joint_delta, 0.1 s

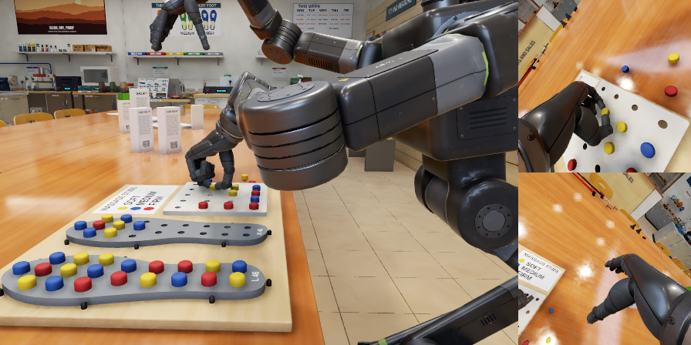R joints 112 27 -64 86 -113 102 -129, 582 -118 323, 0 0 -100, 100 0 0, 96, tips 15 -12 123, 21 106 124, 4 106 125, -13 107 122, -28 104 102. L joints 79 32 -79 115 43 -75 56, 489 26 17, 0 0 -100, -90 44 0, 4, tips 17 -33 106, 18 -60 108, 7 -44 65, -10 -41 58, -21 -40 53. Torso joints 180. Camera 346 770 230, 6 -97 -22, -100 -6 1

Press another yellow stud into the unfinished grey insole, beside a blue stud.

L500500500500499500500496t500494497i501508496m500500498r500500499l500499499
